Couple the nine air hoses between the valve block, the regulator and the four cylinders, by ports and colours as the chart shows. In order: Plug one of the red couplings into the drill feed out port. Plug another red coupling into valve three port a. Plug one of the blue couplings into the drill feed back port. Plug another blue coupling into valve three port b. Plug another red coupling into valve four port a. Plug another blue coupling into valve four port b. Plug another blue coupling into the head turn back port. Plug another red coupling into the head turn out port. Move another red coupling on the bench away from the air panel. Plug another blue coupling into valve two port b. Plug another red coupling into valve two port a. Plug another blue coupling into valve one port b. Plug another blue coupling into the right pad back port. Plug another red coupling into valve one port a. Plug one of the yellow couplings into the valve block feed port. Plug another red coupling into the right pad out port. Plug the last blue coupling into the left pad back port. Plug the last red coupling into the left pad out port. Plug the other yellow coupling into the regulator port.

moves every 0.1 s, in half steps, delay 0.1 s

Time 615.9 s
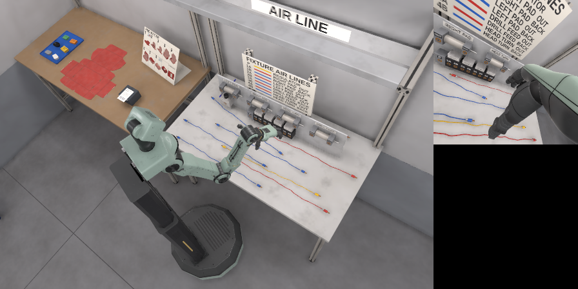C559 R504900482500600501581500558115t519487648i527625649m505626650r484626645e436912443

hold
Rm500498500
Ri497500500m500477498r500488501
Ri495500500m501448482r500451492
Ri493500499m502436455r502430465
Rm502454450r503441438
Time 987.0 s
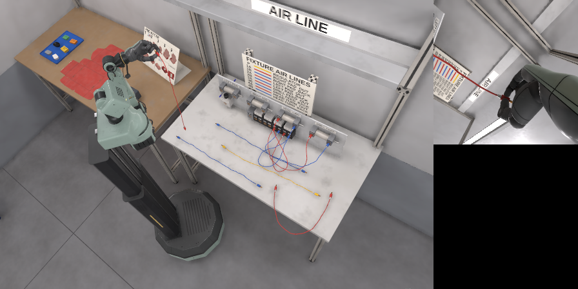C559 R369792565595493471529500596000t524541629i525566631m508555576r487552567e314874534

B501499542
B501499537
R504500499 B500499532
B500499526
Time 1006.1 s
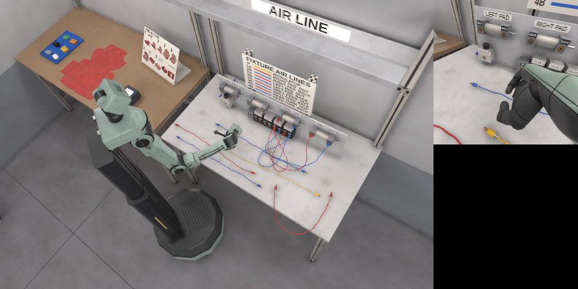C559 R443957536464589526559501581011t522535629i524578631m508553590r487549579e369920467

R461520570502502500500
R461522568502504500500
R461524568
R463532565502502498500
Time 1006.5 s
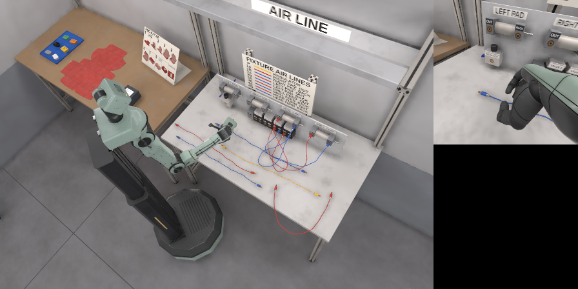C559 R435961552464590526561501580011t522535629i524578631m508553590r487549579e366920469

R463540559
R468544548
R478544536
R486538525
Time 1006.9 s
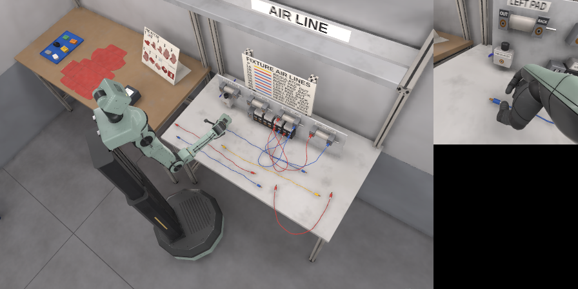C559 R427970564465590526561501579011t522535629i524578631m508553590r487549579e365920470

R491528516
R495514509
R498504502
hold
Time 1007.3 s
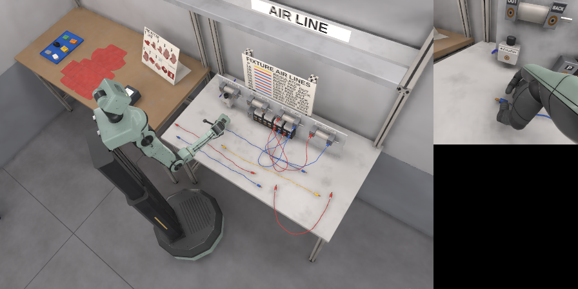C559 R425975567465590527561500579011t522535629i524578631m508553590r487549579e365920471

hold
R500502500
R502506500
R502510498
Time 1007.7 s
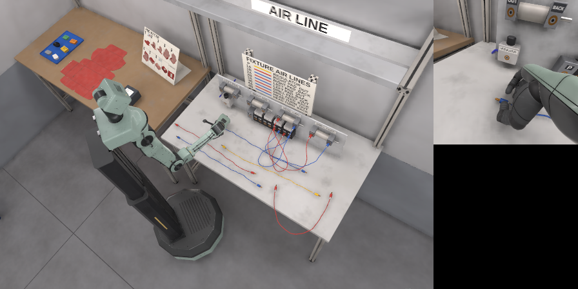C559 R425976567465590527561500579011t522535629i524578631m508553590r487549579e365920471

R502512498500498500500
R500512498
R500512498500498500500
R500510498
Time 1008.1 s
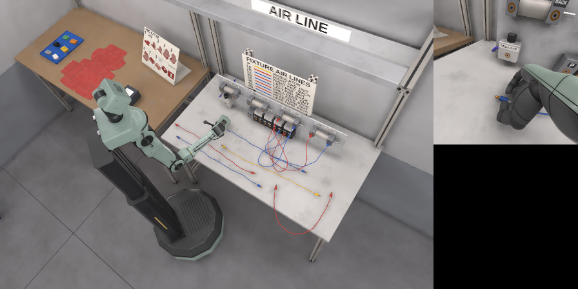C559 R425979567465590526560500580011t522535629i524578631m508553590r487549579e365920471

R500506498
R500504498
hold
hold
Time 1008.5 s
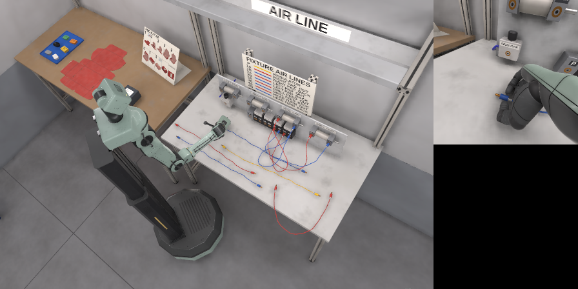C559 R425980566465590526560500580011t522535629i524578631m508553590r487549579e365920471

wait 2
R500502500
R500504500
R500504500
R500504500
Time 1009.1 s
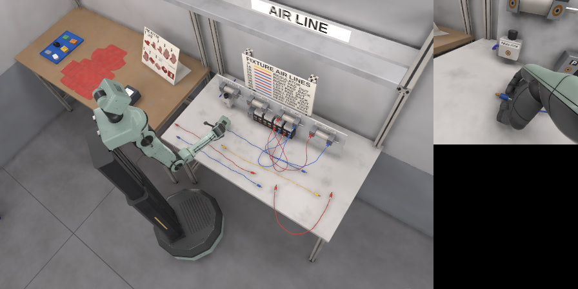C559 R425980566464590526560500580011t523535629i524578631m508553590r487549579e365920471

hold
Rt499499500
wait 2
Rt499499500
R500504500
Ri499501500
hold
Ri499501500
hold
Rt499503500i500497500
R500502500t499504500i500495500
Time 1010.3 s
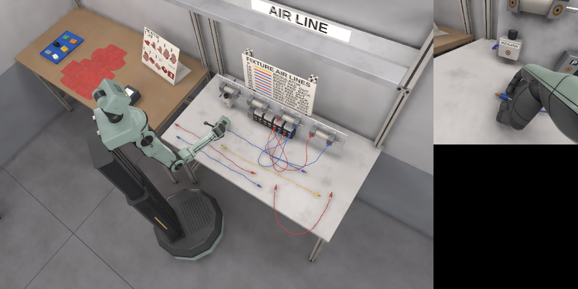C559 R425980567465590526560500580012t523535628i523578630m508553590r487549579e365920471

hold
Rt500503500i501495500
Ri501495500
R500504500i501495500
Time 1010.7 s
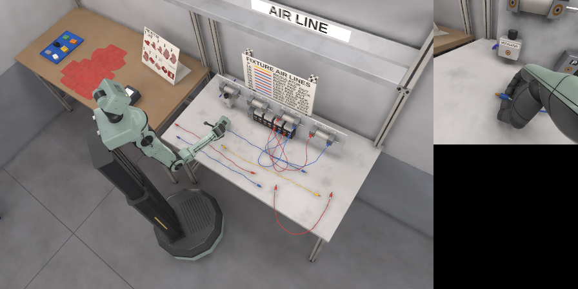C559 R425981566465590526560500580004t523539628i524571631m508553590r487549579e365920471

Rt499502501i500495500
R500502500t500498501i499500500
Rt500500499i500499499m500500499r500500499
Rt500502499i501497498m500499496r500500496
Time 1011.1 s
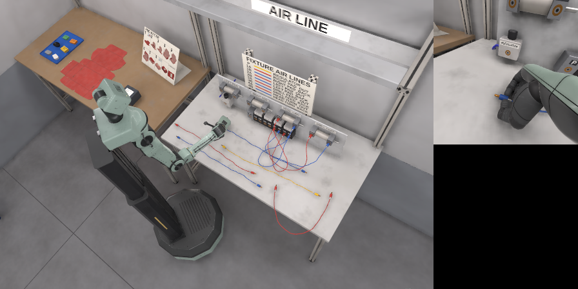C559 R425981567465590526560500580003t523539628i524569631m508553590r487549579e365920471

hold
R500502500t500504499m500500496r500500496
Ri500497499m500500496r500500497
Rm500500496r500500497
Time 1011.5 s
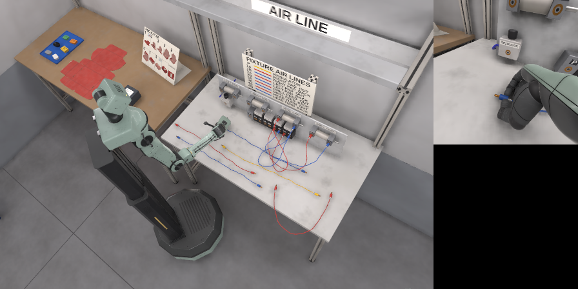C559 R425981566465590526560500580001t523540628i525568630m508552584r487549574e365920471

Rm500500496r500501497
Rm500500496r500501497
hold
R500500500t500506498i501494497m500501498r500501499
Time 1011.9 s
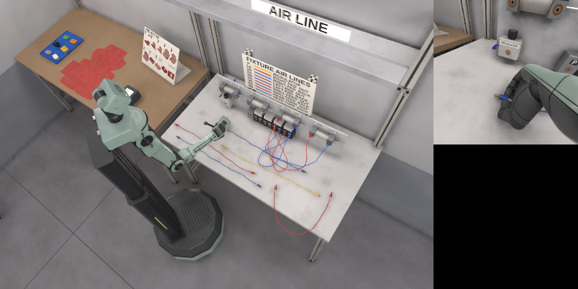C559 R425981567465590526560500580001t523540628i525568630m508552579r487550570e365920471

R500496500t501510496i502491495
R500490500i502491496m500501498r500501498
R500486500t500505498i501495498m500501498
R500486500t500504499i500496499m500501498r499501498
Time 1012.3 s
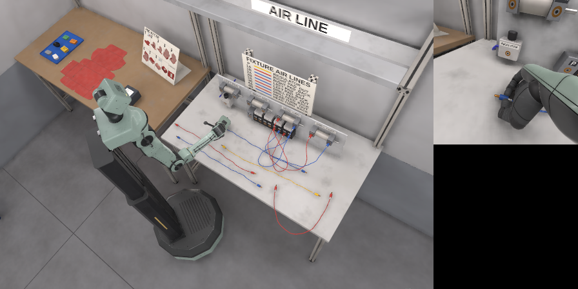C559 R426979566465590526560500580001t523541628i525567630m508554577r487551569e365920471

R500486500i500496498
R500484500
R500484500
R500488500
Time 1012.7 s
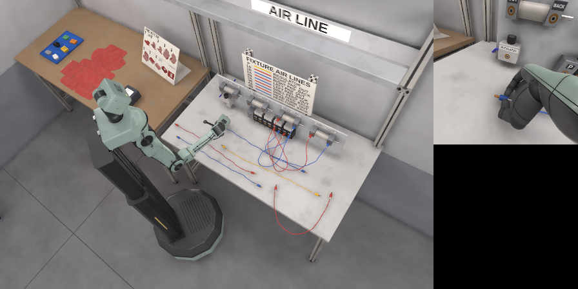C559 R425976566465590527560500580001t522540628i525567631m508554576r486552568e365920471

hold
R500498500
hold
hold
R495500505
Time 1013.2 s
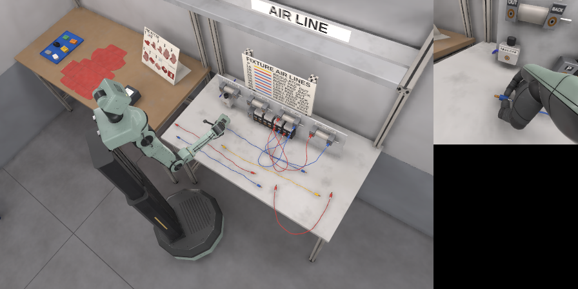C559 R425975566465590526560500580001t522540628i525567631m508554576r486552568e365920471

R489498508
R482498513
R475498519500500502500
R469496522
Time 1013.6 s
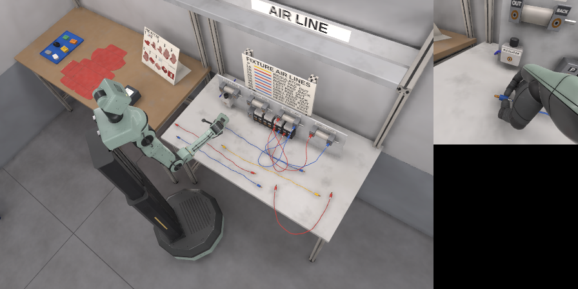C559 R422974569464589526560500580001t522540628i525567631m508554576r486552568e364920471

R468494524
R468492524
R466492526502500502500
R466492524t501505498i501495497
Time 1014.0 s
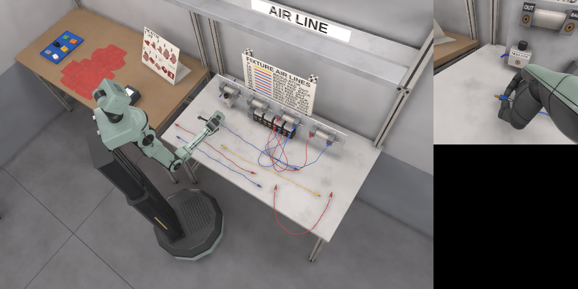C559 R414973575463589527560500580001t522540628i525567631m508554576r486552568e362920471

R465492522502498502500
R466492524503498504500i501496498
R466492524503498504500
R468490524503500504500
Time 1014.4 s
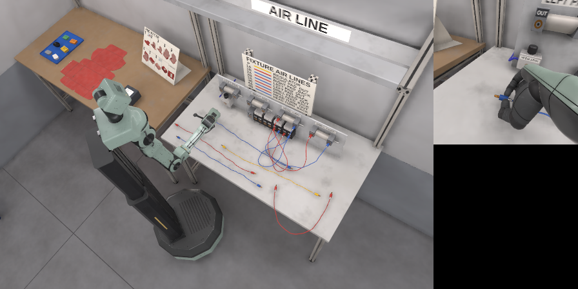C559 R407971580462588528559500581001t522540628i525567631m508554576r486552568e360920471

R468488524503500504500
R467488522503498504500i500495497
R467490522503498504500
R465490522503498506500i501496498
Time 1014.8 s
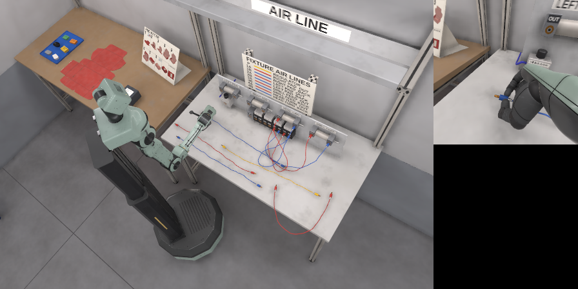C559 R399969586459587529558500581001t522540628i525567631m508554576r486552568e359920472

R467486522
R467484522503498504500
R467484522505498503500
R467486522503498504500
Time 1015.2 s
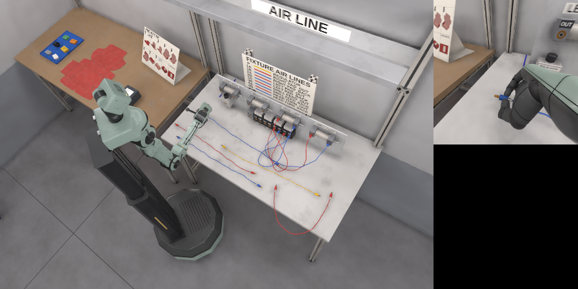C559 R392965591457585530557500582001t522540628i525567631m508554576r486552568e359920473

R469484520503500506500
R469480520505498507500
R469480518506498509500
R472476517506498509500
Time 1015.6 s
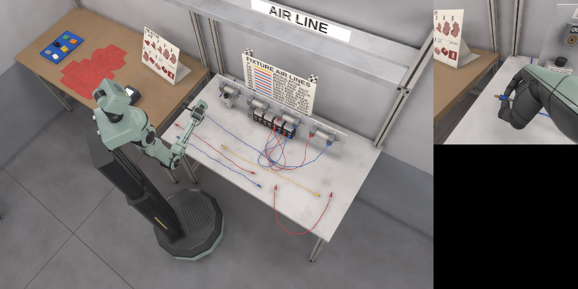C559 R384961595452582532556501583001t522540628i525567631m508554576r486552568e358920474

R474474517506498509500
R474474517506498511500
R474472515508498511500
R476470514508498509500
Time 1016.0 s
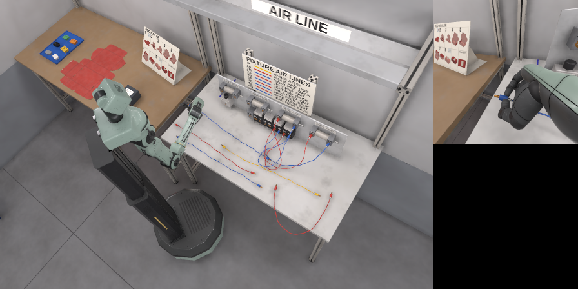C559 R378955599446576535555501583001t522540628i525567631m508554576r486552568e358920475

R478468514506498509500
R478468514506498509500
R478466514506498511500
R480466512506498509500
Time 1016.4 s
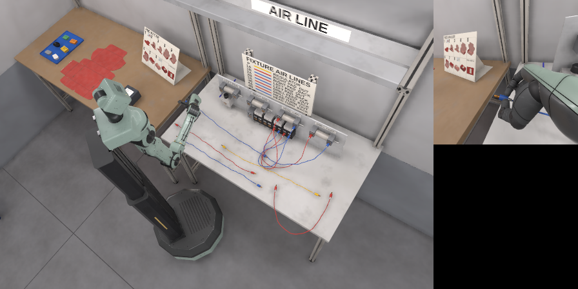C559 R373948603440570538554501584001t522540628i525567631m508554576r486552568e359920476

R482466511506498509500
R481466509506498509500
R483466509506498509500
R485468509505498507500
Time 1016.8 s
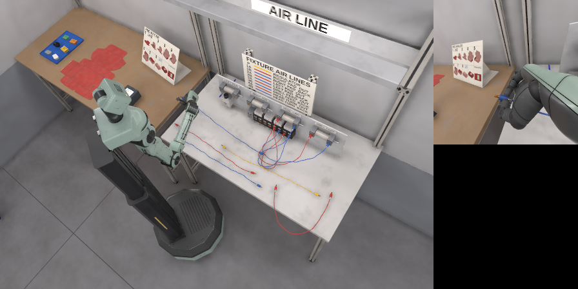C559 R369940605435565540553501585001t522540628i525567631m508554576r486552568e359920477

R487472506503498508500
R491478506503500506500
R495484505503500504500
hold
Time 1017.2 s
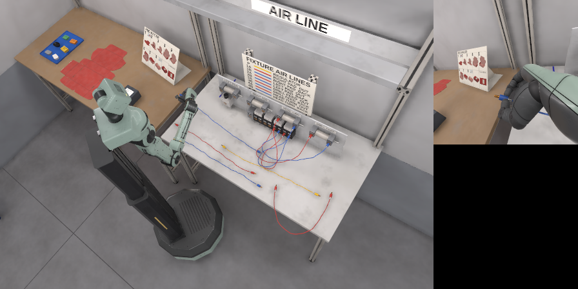C559 R366935606432561541552501585001t522540628i525567631m508554576r486552568e359919478

hold
hold
hold
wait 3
R496498501
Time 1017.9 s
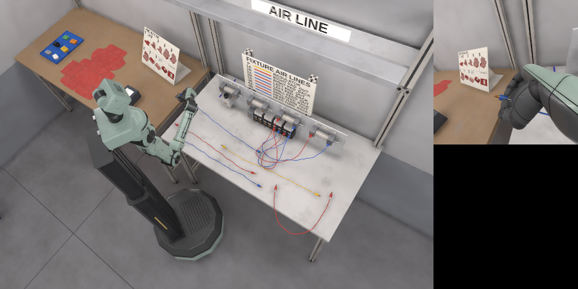C559 R366934606432561541552501585001t522540628i525567631m508554576r486552568e359919478

R494496503
R493496505
R493494505t502505498
R493494505
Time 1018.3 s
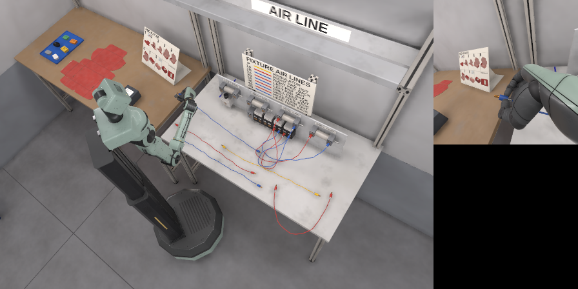C559 R365934607432561541552501585001t522540628i525567631m508554576r486552568e359919479

R493494505
R493494505
R491494506
R491494506
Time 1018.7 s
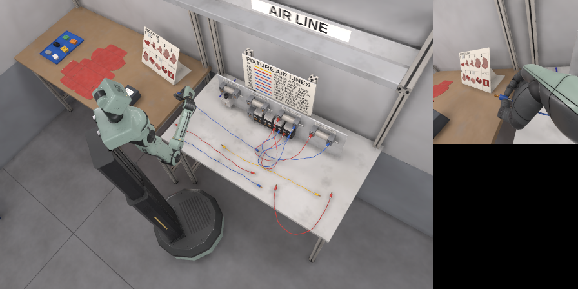C559 R363932609432561541552501585001t523540628i525567631m508554576r486552568e359919480

R491494506500500502500
R492494503
R492496503
R493494505
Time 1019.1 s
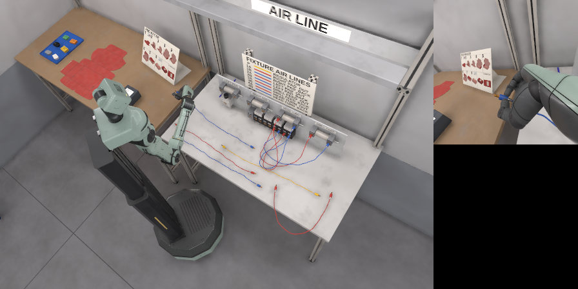C559 R361931610432560541552501585001t523540628i525567631m508554576r486552568e359919480

R491494506
R491494506
R491494506
R493494505502500500500
